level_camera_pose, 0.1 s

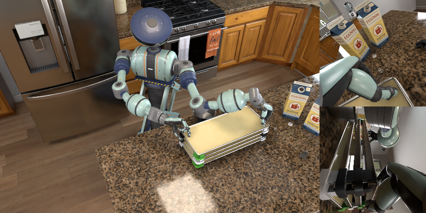R 109 1059 937, 39 41 -82, 88 -42 20, 15, tips 15 26 124, 15 68 125, 6 44 74, -10 40 66. L 563 1066 1055, -1 99 -10, -90 -6 -44, 20, tips 56 -14 120, 21 -50 122, 4 -47 118, -12 -51 119. Camera 1168, -2 67 75, 100 2 0
R527765484539541418588458520015t500500500i500500500m500500500r500500500 L641766514499599490410494456020t500500500i500500500m500500500r500500500

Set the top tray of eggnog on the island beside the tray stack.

L641767514499599490411494456016t502495500i500500501
